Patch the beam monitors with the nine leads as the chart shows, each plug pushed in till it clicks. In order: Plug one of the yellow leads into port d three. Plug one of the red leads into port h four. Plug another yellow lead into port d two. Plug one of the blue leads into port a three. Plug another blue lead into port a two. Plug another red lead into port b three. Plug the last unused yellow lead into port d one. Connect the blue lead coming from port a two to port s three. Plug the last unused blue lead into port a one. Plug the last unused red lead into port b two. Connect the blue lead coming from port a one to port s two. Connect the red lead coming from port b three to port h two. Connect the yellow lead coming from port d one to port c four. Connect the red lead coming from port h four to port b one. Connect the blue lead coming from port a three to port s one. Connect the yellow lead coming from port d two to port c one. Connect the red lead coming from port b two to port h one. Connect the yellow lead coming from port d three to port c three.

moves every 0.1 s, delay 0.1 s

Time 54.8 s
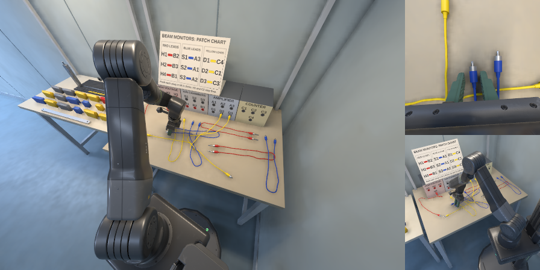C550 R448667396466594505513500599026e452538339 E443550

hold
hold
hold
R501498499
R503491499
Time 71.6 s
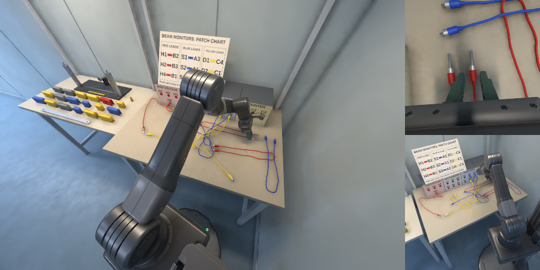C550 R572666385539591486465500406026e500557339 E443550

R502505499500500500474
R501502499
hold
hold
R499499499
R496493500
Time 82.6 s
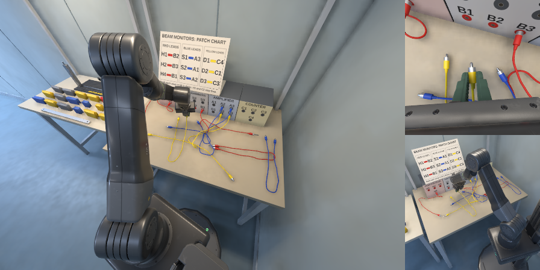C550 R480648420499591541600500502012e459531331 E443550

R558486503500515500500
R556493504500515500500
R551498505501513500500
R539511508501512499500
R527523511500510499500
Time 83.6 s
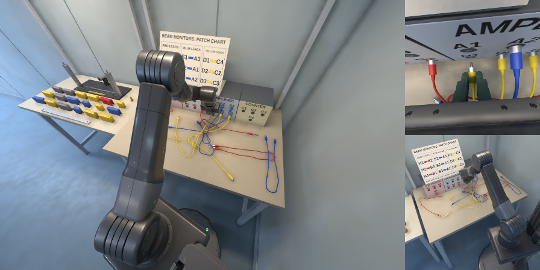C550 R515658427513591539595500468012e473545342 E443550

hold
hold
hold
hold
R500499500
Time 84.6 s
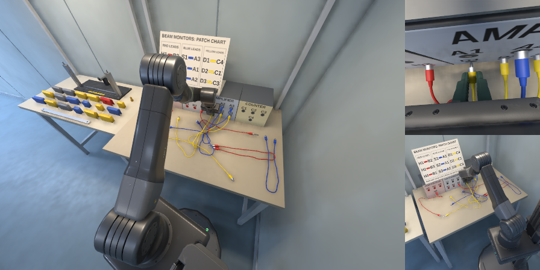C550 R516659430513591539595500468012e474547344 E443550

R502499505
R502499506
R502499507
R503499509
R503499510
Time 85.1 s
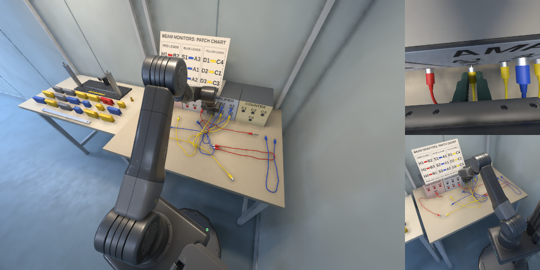C550 R517659432513592538595500468012e474549346 E443550

hold
hold
hold
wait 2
R501499502502500500500
R500499500501500500518
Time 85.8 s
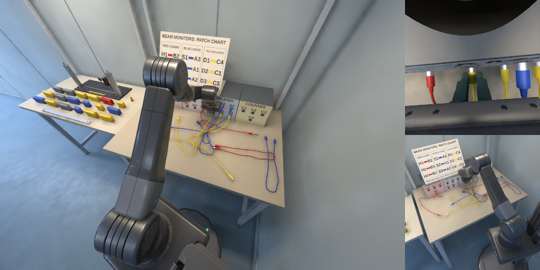C550 R517659432513592537595500468012e475549346 E443550

R499500499
hold
hold
hold
hold
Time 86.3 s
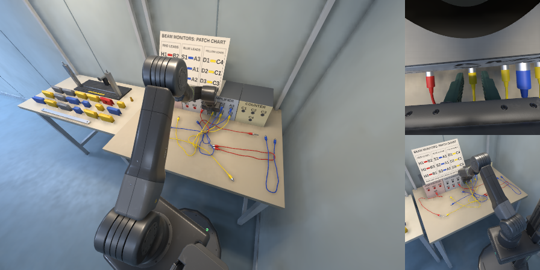C550 R516660432513592538595500468030e474549345 E443550

R500497498
R498491495
R496483491500499500500
R493471485500494500500
R490463481500488500500
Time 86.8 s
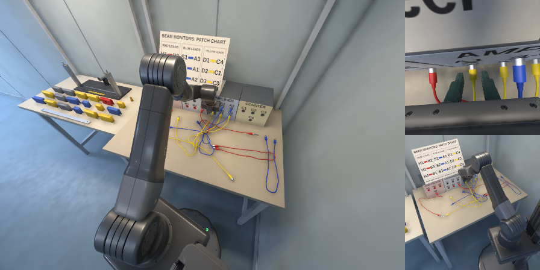C550 R515654429512592538595500469030e473543340 E443550

R484464479500481500500
R478472479500475500500
R472487478500472500500
R469503477500471501500
R472518481500472501500
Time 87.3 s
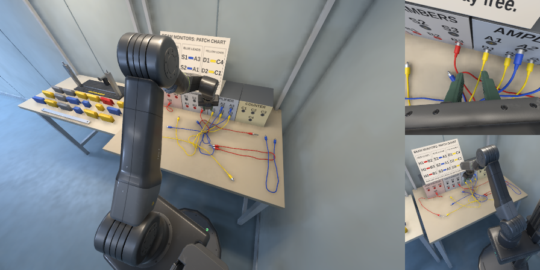C550 R504641418496591540599500511030e471531329 E443550

R479527487500474500500
R486529495500478500500
R491526500500484501500
R494520502500490501500
R496513502
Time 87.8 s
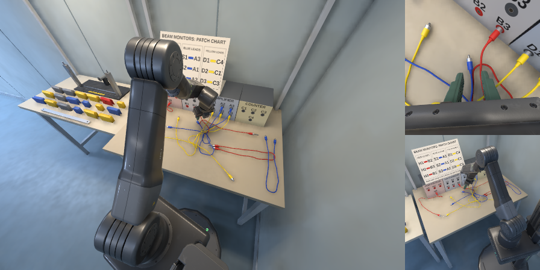C550 R495655414480591536587500549030e474537335 E443550

R498506501500499500500
hold
hold
hold
R497506501500500499493
R494513503500501499500
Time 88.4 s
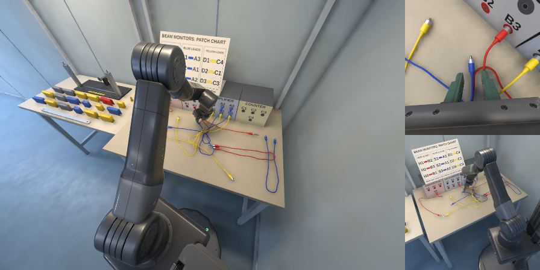C550 R494658415479591535586500551030e474539337 E443550

R494515503
R496512503
R497507501
hold
hold
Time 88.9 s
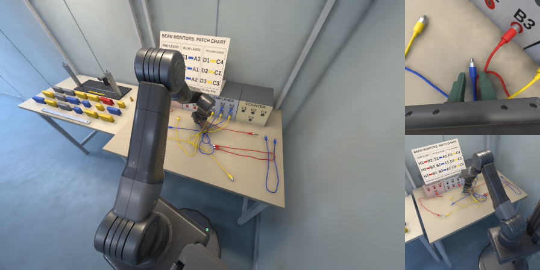C550 R492664416480591535586500550023e473542339 E443550

hold
hold
hold
hold
hold
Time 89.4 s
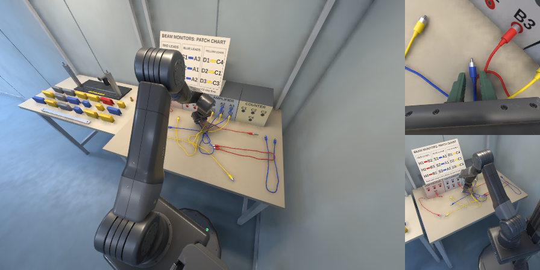C550 R492664416480591535586500550023e473542339 E443550

hold
R500500499
R499502500
R499504501
R498505502
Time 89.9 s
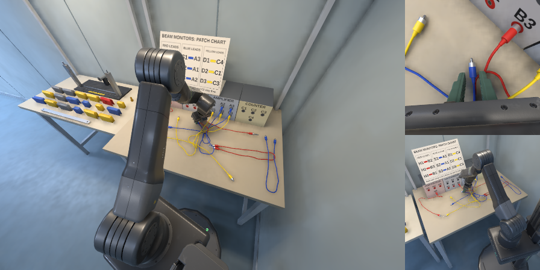C550 R492665417480591535586500550023e473543340 E443550

R498505501
R498505501
R499504500
R499503500
hold
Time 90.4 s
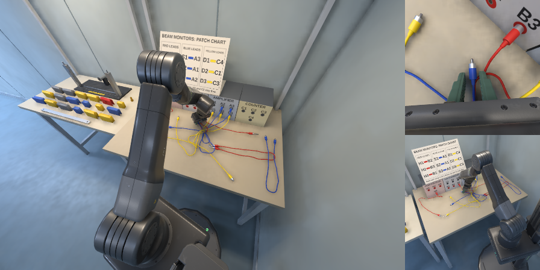C550 R492667418480591536586499550023e473544342 E443550

hold
hold
hold
hold
hold
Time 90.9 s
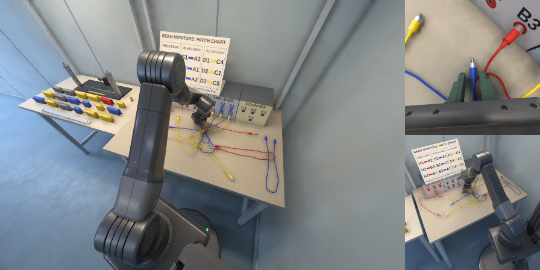C550 R492667418480591536586499550023e473544342 E443550

hold
hold
R499501499499500500477
hold
R499502499500500501500
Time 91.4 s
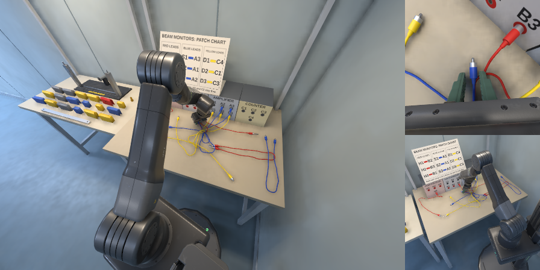C550 R492667418480591535586499550023e473544342 E443550

hold
hold
R500497496499500500500
R501489493
R502484492
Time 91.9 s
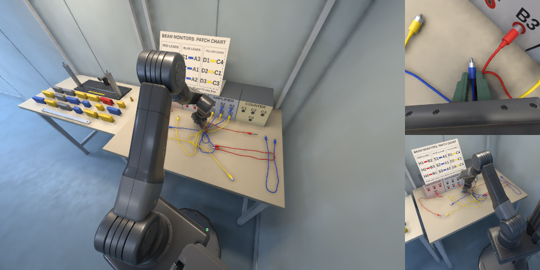C550 R492665417480591535586500550012e473543340 E443550

R503484493
R502489495
hold
hold
hold
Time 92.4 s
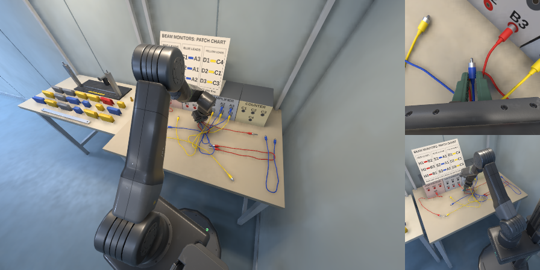C550 R493661415480591535586500550012e473540337 E443550

hold
R500499499
R500497499
R500489500
R500480501500503500500
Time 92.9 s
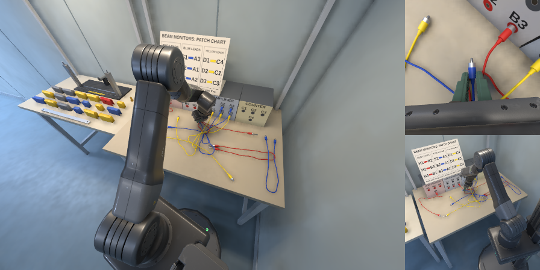C550 R493659415480591535586500550012e473539336 E443550

R500468503500512500500
R500460506500520500500
R500457511500525500500
R500458514500527500500
R500462515500526499500
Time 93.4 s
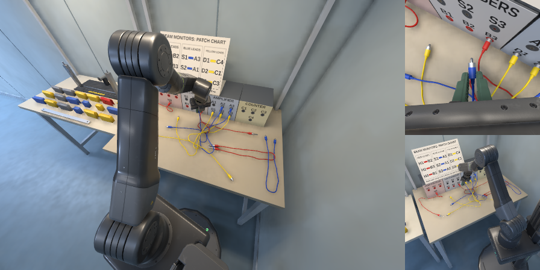C550 R494638420493591540599500515012e466530328 E443550

R500467513500523499500
R501475512500518500500
R502485511500515500500
R503505510500516500500
R504521511500517500500
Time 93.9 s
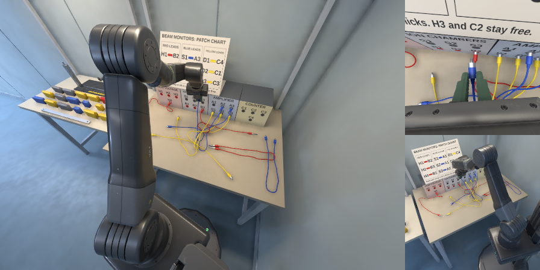C550 R495629427508592539598500480012e462529329 E443550

R504531510500512500500
R503531507501506500500
R501523503
R500514500
R500506499500500500500
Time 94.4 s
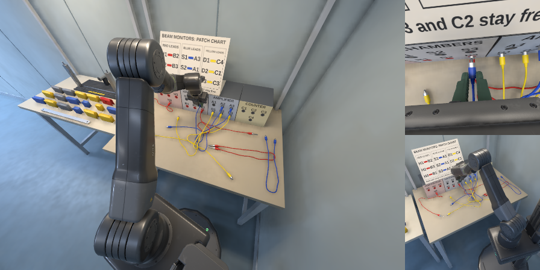C550 R496643431513592538595500468012e462536337 E443550

hold
R500499499
hold
hold
R500500502501500500500
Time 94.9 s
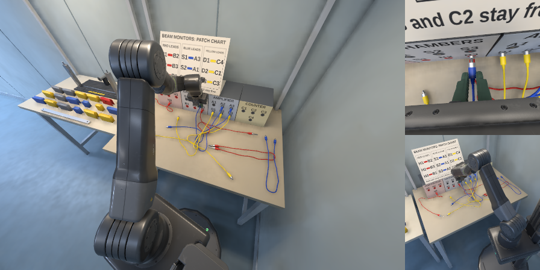C550 R496643431513592538595500468012e462537337 E443550

R501500504502500499500
R502500504
R501499504
R501499504
R501499504
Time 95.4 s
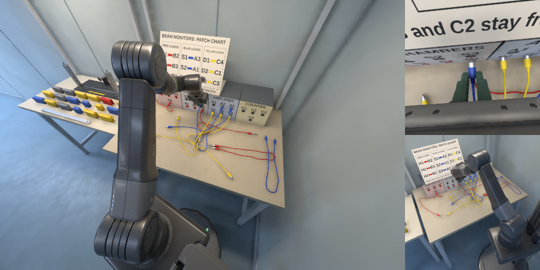C550 R497644433513591540595500468012e462538338 E443550

R502499504
R502499505
R503499507501500500500
R503499508
R503498509
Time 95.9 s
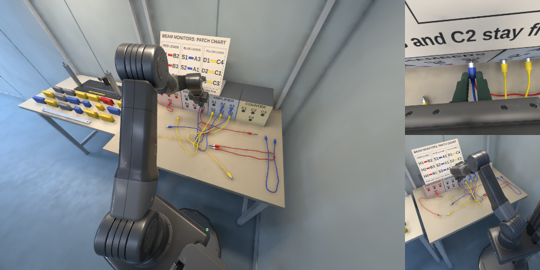C550 R498644435513592538595500468013e463540341 E443550

hold
hold
R501499502
R500499500501500499517
R500499499
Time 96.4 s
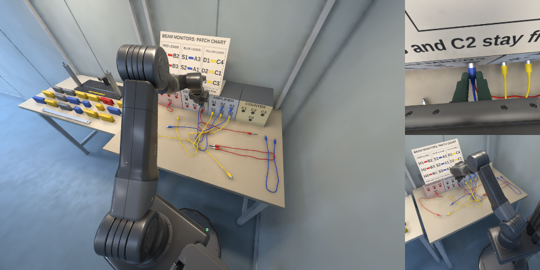C550 R498644436513591538595500468012e463540341 E443550

R500499499501500500500
hold
hold
hold
R499498498
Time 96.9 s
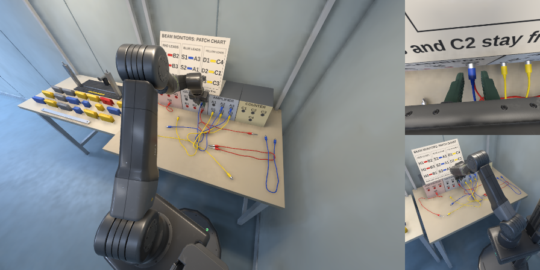C550 R498644436513591539595500468030e463540340 E443550

R498492495
R498484490
R503477481
R511477475
R527486472
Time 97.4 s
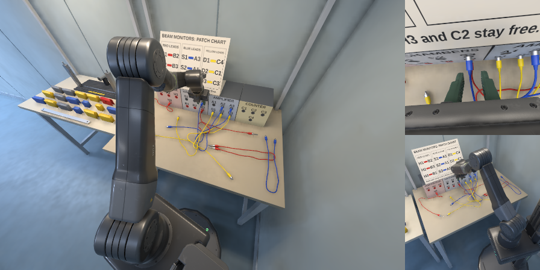C550 R500635429513591539595500468030e463533333 E443550

R541498471
R549505471500499500500
R551508471500498500500
R552508472500497500500
R552508472499497500500
